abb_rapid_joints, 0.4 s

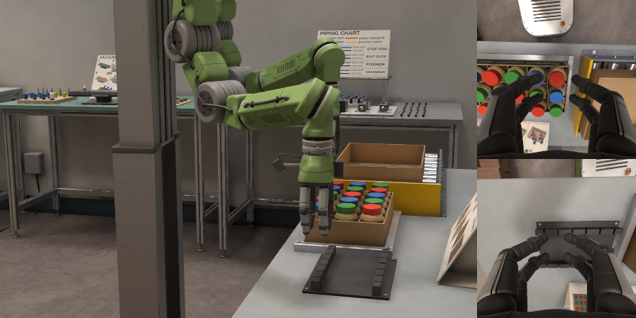R joints 41 -14 40 75 136 126 10, 363 -441 62, 0 0 -100, 9 100 0, 24, tips 19 -20 146, 18 20 146, -18 20 146, -18 -20 147. L joints -27 -29 49 92 122 145 53, 358 58 127, 1 0 -100, 10 99 0, 44, tips 18 30 146, 18 -30 146, -18 -30 147, -18 30 146. Torso joints 845. Base. Camera 454 -1881 474, -17 97 -19, 99 17 -1
T_ROB_R: MoveAbsJ [40.7,-14.3,40.2,75.3,135.6,125.7,10.3], vmax, fine, tool0;
T_ROB_R: g_MoveTo 23.7;
T_ROB_R: Set_thumb [18.5,-19.9,146.4];
T_ROB_R: Set_index [18.4,19.9,146.2];
T_ROB_R: Set_middle [-18.4,19.5,146.2];
T_ROB_R: Set_ring [-18.4,-20.3,146.6];
T_ROB_L: MoveAbsJ [-26.8,-28.8,48.8,92.5,121.7,145.5,52.7], vmax, fine, tool0;
T_ROB_L: g_MoveTo 44.5;
T_ROB_L: Set_thumb [18.2,30.3,146.1];
T_ROB_L: Set_index [18.4,-30.1,146.5];
T_ROB_L: Set_middle [-18.4,-30.3,146.5];
T_ROB_L: Set_ring [-18.4,30.3,146.5];
Set_torso [844.5];
Set_base [0.0,0.0,0.0];

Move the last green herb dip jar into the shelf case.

T_ROB_R: MoveAbsJ [40.6,-14.2,40.1,75.2,135.6,125.6,10.4], vmax, fine, tool0;
T_ROB_R: g_MoveTo 24.2;
T_ROB_R: Set_thumb [18.5,-19.5,146.1];
T_ROB_R: Set_index [18.4,20.1,146.2];
T_ROB_R: Set_middle [-18.4,19.8,146.3];
T_ROB_R: Set_ring [-18.4,-20.6,145.8];
T_ROB_L: MoveAbsJ [-31.8,-41.8,54.2,102.1,116.4,152.1,52.3], vmax, fine, tool0;
T_ROB_L: Set_thumb [18.2,30.2,146.1];
T_ROB_L: Set_index [18.4,-30.0,146.5];
T_ROB_L: Set_middle [-18.4,-30.6,146.6];
T_ROB_L: Set_ring [-18.4,30.1,146.5];
